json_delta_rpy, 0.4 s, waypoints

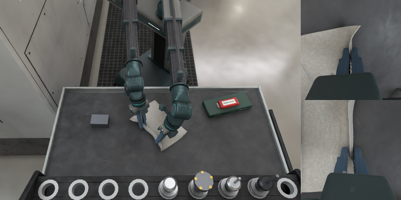R 629 547 20, 12 28 -95, 99 -13 8, 9. L 637 655 24, 30 -17 -94, 93 -18 33, 2. Camera 970 926 996, -40 -39 -83, -70 71 0

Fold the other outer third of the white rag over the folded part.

{"right": {"position": {"x": -3.8, "y": -20.6, "z": 0.4}, "rotation": {"roll": -3.1, "pitch": -4.9, "yaw": -0.7}, "grip": 0.12}, "left": {"position": {"x": 0.0, "y": 0.6, "z": 0.0}, "rotation": {"roll": 0.0, "pitch": 0.0, "yaw": 0.1}, "grip": 0.00}}
